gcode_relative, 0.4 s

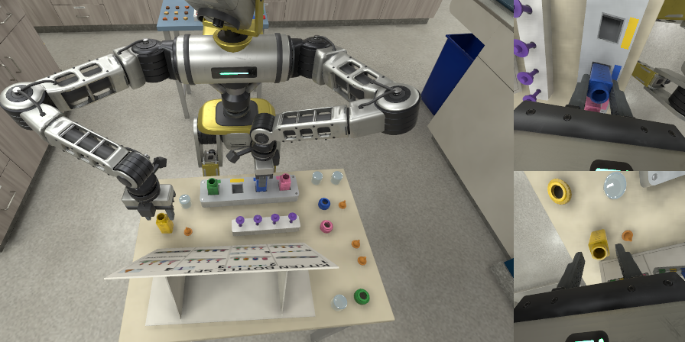R 382 -219 928, 0 0 -100, 5 100 0, 52. L 271 68 927, 0 1 -100, -100 -2 0, 32. Base. Camera 747 8 1614, -59 6 -81, 7 100 2

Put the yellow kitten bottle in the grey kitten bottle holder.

T1 G91 G1 X-0.4 Y-0.1 Z-31.5
T2 G91 G1 X-0.5 Y-0.1 Z-26.2 A0.0 B0.0 C0.0 S24.7
